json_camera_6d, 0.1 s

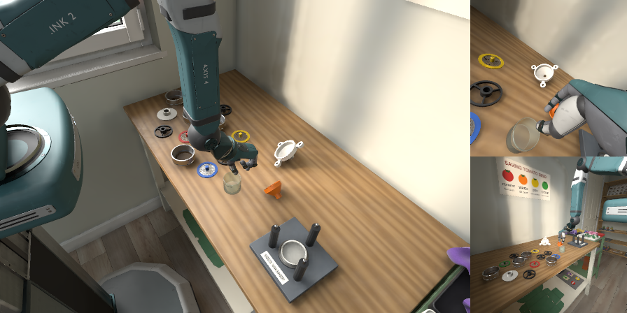R 20 38 834, -4 63 78, 92 -28 27, 12, tips 15 28 124, 15 66 125, 6 44 74. Camera 718, 0 -69 -72
{"arm": {"position": [0.020, 0.038, 0.834], "rotation": [-0.385, -0.725, 0.571, 0.922, -0.277, 0.270], "gripper": 0.012, "thumb": [0.015, 0.028, 0.124], "index": [0.015, 0.066, 0.125], "middle": [0.006, 0.044, 0.074]}}

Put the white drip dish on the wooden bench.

{"arm": {"position": [0.036, 0.038, 0.808], "rotation": [-0.340, -0.737, 0.584, 0.940, -0.244, 0.239], "gripper": 0.012, "thumb": [0.015, 0.028, 0.124], "index": [0.015, 0.067, 0.126], "middle": [0.006, 0.043, 0.074]}}
